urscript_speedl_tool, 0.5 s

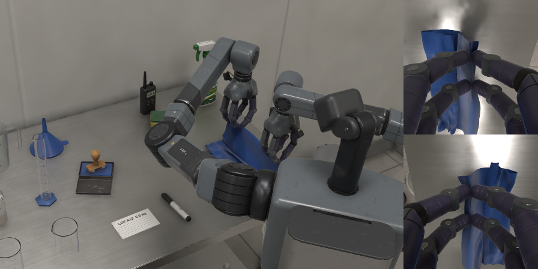R 328 1220 1499, 0 100 0, -83 0 -56, 0, tips 22 -9 177, 22 9 177, -22 7 177, -22 -10 177. L 208 1224 1679, 0 100 0, 83 0 56, 0, tips 22 8 177, 22 -10 177, -22 -7 177, -22 11 177. Camera 1332, 4 61 79, 100 -7 0

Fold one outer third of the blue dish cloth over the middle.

speedl(in_tool([0.001, 0.002, -0.001, 0.00, 0.00, 0.00]), a=5) # right
rq_move(255) # right
set_thumb([0.000, 0.000, 0.000]) # right
set_index([0.000, 0.000, 0.000]) # right
set_middle([0.000, 0.000, 0.000]) # right
set_ring([0.000, 0.000, 0.000]) # right
speedl(in_tool([0.000, -0.001, -0.001, 0.00, 0.00, 0.00]), a=5) # left
rq_move(255) # left
set_thumb([0.000, 0.000, 0.000]) # left
set_index([0.000, 0.000, 0.000]) # left
set_middle([0.000, 0.000, 0.000]) # left
set_ring([0.000, 0.000, 0.000]) # left
